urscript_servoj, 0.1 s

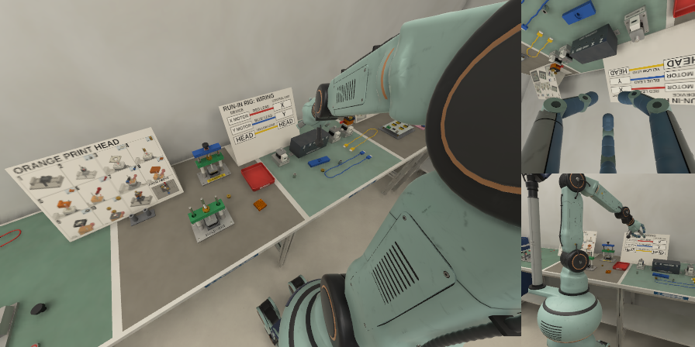R joints 32 -7 122 0 8 -61, 440 -280 314, 63 -45 -63, 73 61 30, 34, tips 0 -25 146, 22 13 147, -22 13 146. Torso joints 255. Base. Head -31 48. Camera 41 169 652, 57 -34 -74, -52 -86 0
servoj([0.5520, -0.1300, 2.1207, 0.0062, 0.1346, -1.0694])
rq_move(193)
set_thumb([0.000, -0.025, 0.146])
set_index([0.022, 0.013, 0.147])
set_middle([-0.022, 0.013, 0.146])
set_torso([0.255])
set_base([0.000, 0.000, 0.0000])
set_head([-0.5414, 0.8383])

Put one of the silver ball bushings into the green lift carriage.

servoj([0.5499, -0.0856, 2.0911, 0.0055, 0.1511, -1.0694])
rq_move(194)
